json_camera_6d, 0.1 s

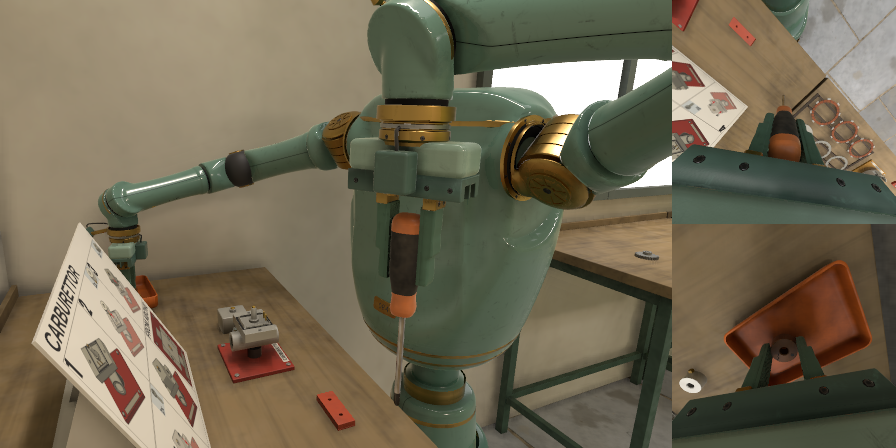R -481 154 1063, -2 97 23, -22 -23 95, 34. L 68 42 442, -3 97 23, 83 15 -54, 29. Base. Camera 444, 3 -97 -23
{"right": {"position": [-0.481, 0.154, 1.063], "rotation": [-0.976, 0.028, -0.217, -0.218, -0.232, 0.948], "gripper": 0.034}, "left": {"position": [0.068, 0.042, 0.442], "rotation": [0.564, -0.175, 0.807, 0.825, 0.150, -0.544], "gripper": 0.029}, "base": [0.000, 0.000, 0.000]}

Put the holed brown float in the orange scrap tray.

{"right": {"position": [-0.482, 0.163, 1.066], "rotation": [-0.976, 0.024, -0.218, -0.218, -0.233, 0.948], "gripper": 0.031}, "left": {"position": [0.068, 0.042, 0.442], "rotation": [0.564, -0.175, 0.807, 0.826, 0.150, -0.544], "gripper": 0.000}, "base": [0.000, 0.000, 0.000]}
